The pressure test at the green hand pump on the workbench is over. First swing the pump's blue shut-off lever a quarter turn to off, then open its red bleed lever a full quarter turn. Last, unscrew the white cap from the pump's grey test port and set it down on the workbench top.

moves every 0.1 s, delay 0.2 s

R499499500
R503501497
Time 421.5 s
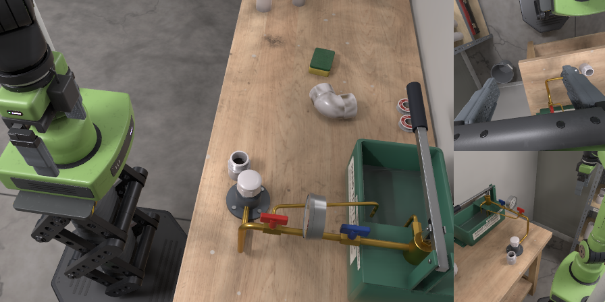C554 R439620336500600500514500599094e407574390

R509504493499500499500
R509504493
R505501496
R500499499
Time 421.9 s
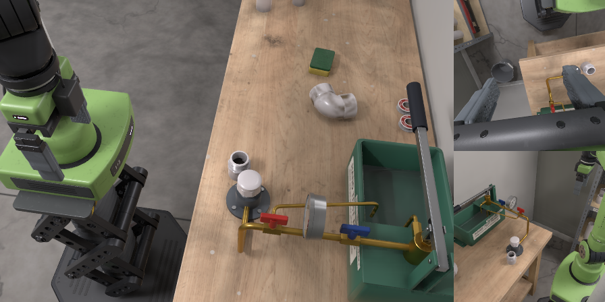C554 R442621334501600499514501599094e408574389

hold
hold
Re498500496
R500499500e498500495
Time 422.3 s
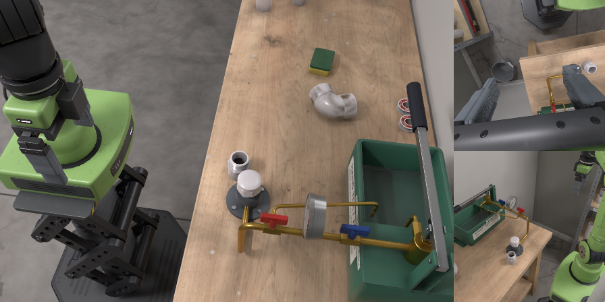C554 R442622334501600499514501599094e408574388

R514504497498500500500e505500490
R533510493496499499491e517502481
R548513494494499498500e530505480
R554513500492499497482e523503490
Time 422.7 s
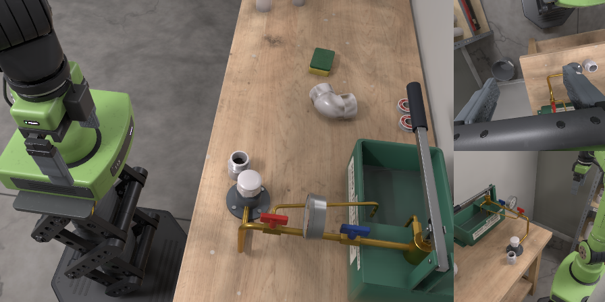C554 R446623333501600498514502599094e409574387

R559513508491500496500e522502498
R558512511491499497485e524503507
R555509512491499496500e554512515
R557509512490499495490
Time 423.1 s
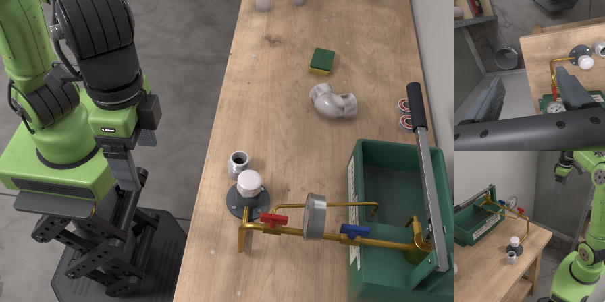C554 R469628333505599488513511598069e418575383

R561511519489499495500
R567510528488498495491
R565510527489498495500
R555511516491499495494
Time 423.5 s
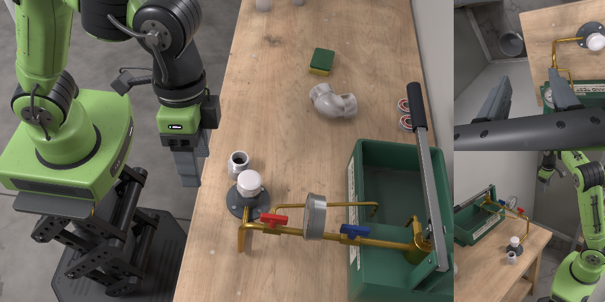C554 R490633335510597476513522597048e434579387

R550512510493499496500
R551513509493499496500
R552516508493499496500
R552518508493499497500
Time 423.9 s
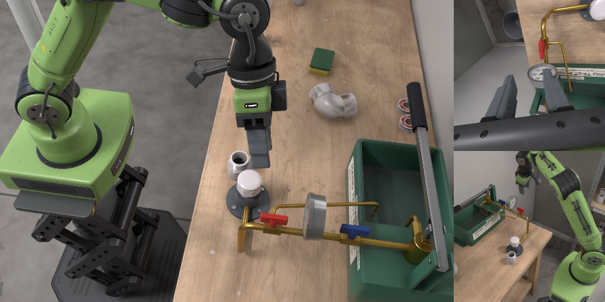C554 R515638343515592464513534593040e450587394

R550521505495499497500
R548525500497499498500
R540528492
R530530485
